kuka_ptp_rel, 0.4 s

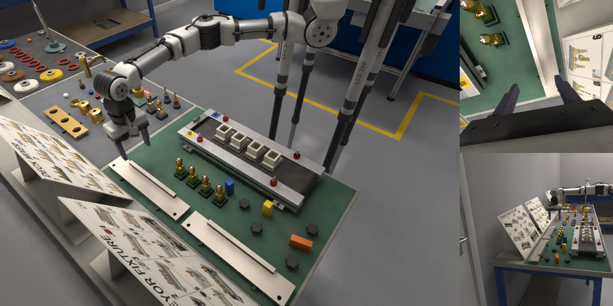R joints 54 89 -91 60 90 -89 -78, 842 -261 118, -1 0 -100, 100 -9 -1, 72. Torso joints 684. Base. Camera 1120 324 715, -54 -42 -73, -61 79 0

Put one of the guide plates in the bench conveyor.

PTP_REL {A1 -6.92, A2 -2.73, A3 0.31, A4 -12.44, A5 -1.41, A6 1.88, A7 -8.36}
GRIP(76.7)
